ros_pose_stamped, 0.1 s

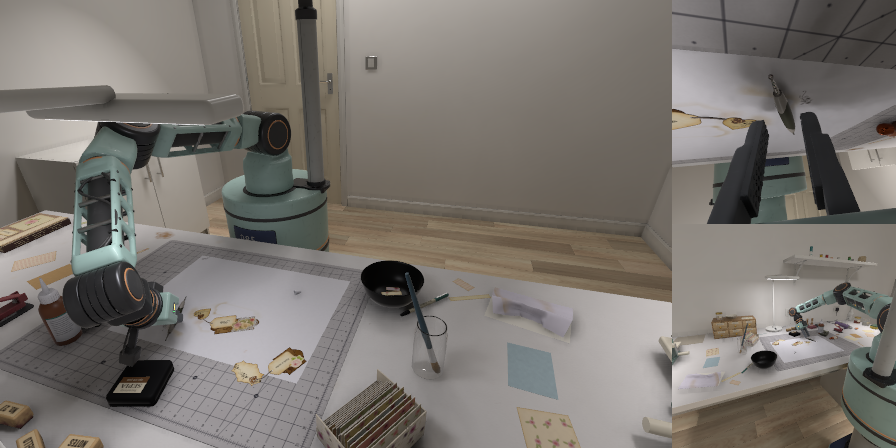R 564 56 759, -59 -26 -77, 40 -92 0, 25. Camera 971 555 1231, -84 -30 -44, -32 95 -3
pose: {position: {x: 0.5640, y: 0.0558, z: 0.7593}, orientation: {x: 0.919, y: 0.193, z: -0.336, w: 0.068}}
gripper: {position: 0.0250}

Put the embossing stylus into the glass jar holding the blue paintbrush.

pose: {position: {x: 0.5637, y: 0.0550, z: 0.7448}, orientation: {x: 0.920, y: 0.195, z: -0.333, w: 0.071}}
gripper: {position: 0.0140}
